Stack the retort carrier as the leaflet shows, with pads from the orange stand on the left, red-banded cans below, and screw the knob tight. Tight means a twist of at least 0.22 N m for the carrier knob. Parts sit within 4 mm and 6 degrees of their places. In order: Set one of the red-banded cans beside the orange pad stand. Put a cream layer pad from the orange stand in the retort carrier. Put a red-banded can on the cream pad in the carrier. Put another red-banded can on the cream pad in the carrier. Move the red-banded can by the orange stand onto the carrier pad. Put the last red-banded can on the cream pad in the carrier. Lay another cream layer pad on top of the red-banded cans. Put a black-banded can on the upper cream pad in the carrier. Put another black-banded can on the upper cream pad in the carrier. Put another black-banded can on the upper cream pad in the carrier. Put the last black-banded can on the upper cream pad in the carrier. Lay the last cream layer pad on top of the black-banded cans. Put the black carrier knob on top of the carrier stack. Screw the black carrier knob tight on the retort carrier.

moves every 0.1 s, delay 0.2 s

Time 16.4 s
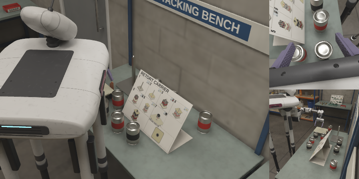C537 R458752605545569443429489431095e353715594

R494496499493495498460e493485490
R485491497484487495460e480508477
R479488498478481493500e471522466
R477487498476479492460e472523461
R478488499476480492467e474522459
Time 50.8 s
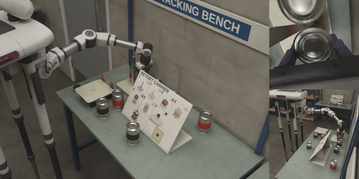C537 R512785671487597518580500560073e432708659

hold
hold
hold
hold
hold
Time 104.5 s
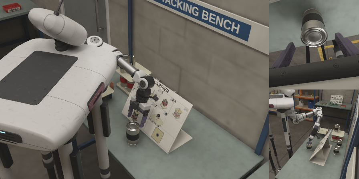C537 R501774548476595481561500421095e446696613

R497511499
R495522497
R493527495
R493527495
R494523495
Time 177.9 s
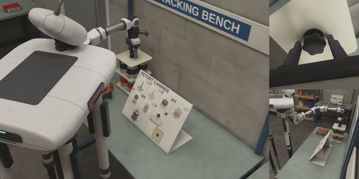C537 R498744673500600500547500412061e431695614

R500500500500447500500
R500500500500447500500
R500500500500446500500
R500500500500446500500
R500500500500446500500
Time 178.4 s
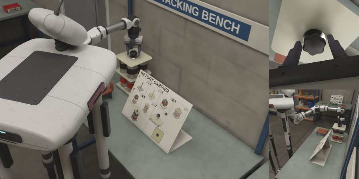C537 R499744672500600500600500492061e431692613

R500500500500446500500
R500500500500446500500
R500500500500447500500
R500500500500447500500
R500500500500450500500
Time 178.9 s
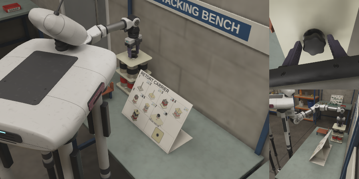C537 R499744672500600500560500580061e432689612

R500499500500468500500
hold
hold
R500500500500500500460
R500500500500500500460
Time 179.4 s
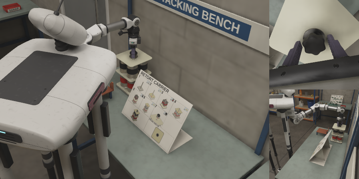C537 R499744673500600500506500600061e432687612

R500500500500500500460
R500500500500500500460
R500500500500500500490
R500500500500500500490
R500500500500500500490
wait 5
R500500500500522500500
R500500500500543500500
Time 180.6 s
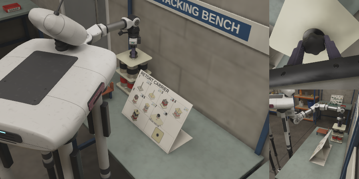C537 R499744673500600500506500600046e432687612

R500500500500551500500
R500500500500552500500
R500500500500552500500
R500500500500551500500
R500500500500551500500
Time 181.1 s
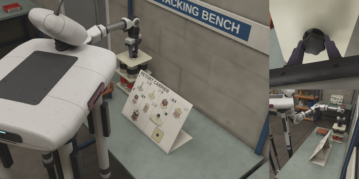C537 R499744672500600500569500573046e432689612

R500500500500552500500
R500501500500552500500
R500501500500552500500
R500501500500552500500
R500501500500552500500
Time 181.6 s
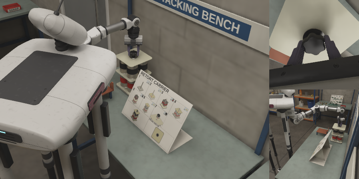C537 R499744672500600500599500485046e431692613

R500501500500551500500
R500501500500551500500
R500501500500552500500
R500501500500552500500
R500500500500552500500
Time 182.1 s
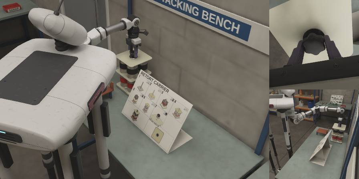C537 R498744673500600500544500410046e431695614

R500500500500549500500
R500500500500537500500
R500500500500524500500
R500500500500518500500
R500500500500517500500
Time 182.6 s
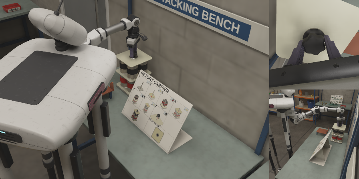C537 R498744673500600500459500409046e431697614

R500500500500517500500
R500500500500517500500
R500500500500517500500
R500500500500517500500
R500500500500517500500
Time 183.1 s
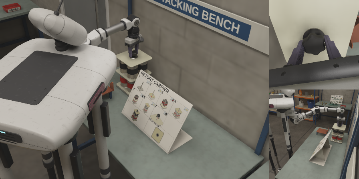C537 R498744673500600500432500427046e431697614

R500500500500516500500
R500500500500512500500
R500500500500495500500
hold
R500500500500495500500
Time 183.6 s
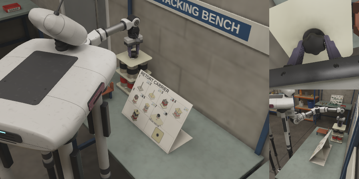C537 R499744673500600500415500447046e431698614

hold
hold
R500500500500502500500
R500500500500506500500
R500500500500508500500
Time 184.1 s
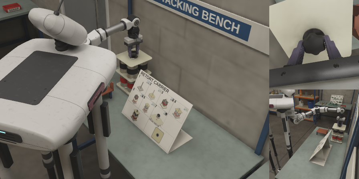C537 R499744673500600500418500442046e431698614

R500500500500509500500
hold
hold
R500500500500502500500
hold
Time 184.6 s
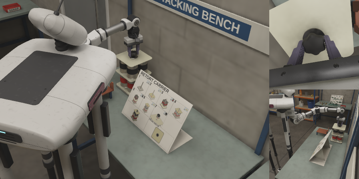C537 R499744673500600500413500450046e431698614

hold
R500500500500502500529
hold
hold
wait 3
R500492500
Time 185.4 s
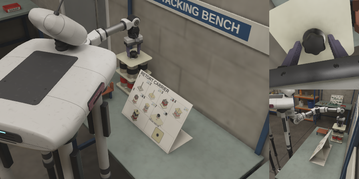C537 R499744673500600499413500451070e431698614

R499479499
R498467496
R498462492
R497465490
R497474490
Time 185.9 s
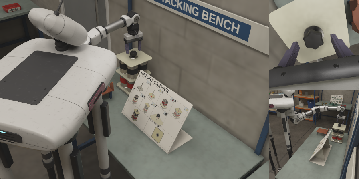C537 R498738673500600500412500452075e431694614

R497485493
R498494496
R500499499
hold
R500500500
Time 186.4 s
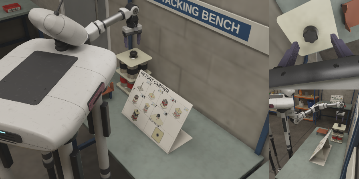C537 R497724668500600500412500452075e430688612

hold
hold
hold
hold
hold
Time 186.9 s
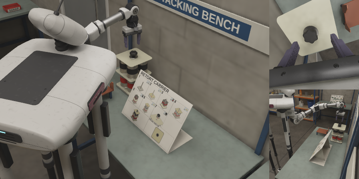C537 R497724668500600500412500452075e430688612

hold
hold
hold
hold
hold
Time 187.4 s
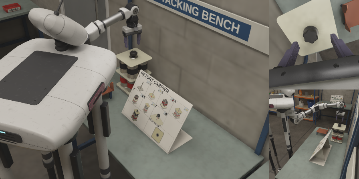C537 R497724668500600500412500452075e430688612

done
